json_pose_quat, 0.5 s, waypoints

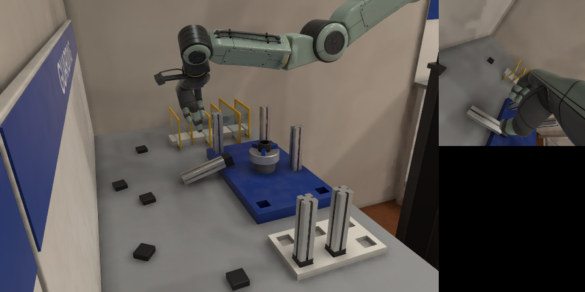R 763 -57 195, -16 -2 -99, 10 -100 0, 55, tips 19 19 149, 27 93 150, 5 93 150, -16 94 146. Base. Camera 900 873 532, -20 -89 -41, -97 23 -4
{"arm": {"position": [0.763, -0.057, 0.195], "rotation": [0.006, 0.996, 0.048, -0.081], "gripper": 0.055, "thumb": [0.019, 0.019, 0.149], "index": [0.027, 0.093, 0.150], "middle": [0.005, 0.093, 0.150], "ring": [-0.016, 0.094, 0.146]}, "base": [0.000, 0.000, 0.000]}

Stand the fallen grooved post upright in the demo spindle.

{"arm": {"position": [0.768, -0.058, 0.067], "rotation": [0.003, 0.994, 0.037, -0.100], "gripper": 0.056, "index": [0.027, 0.094, 0.150]}}
